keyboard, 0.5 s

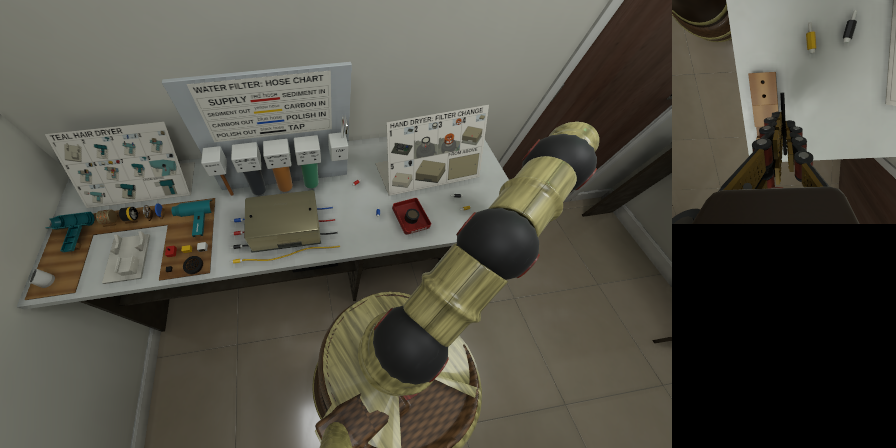R 663 884 630, -1 100 -1, -15 0 99, 4. Head -32 59. Camera 994, 0 86 51, 100 0 0

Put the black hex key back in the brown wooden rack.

> d41 f44 w2 q1 x4
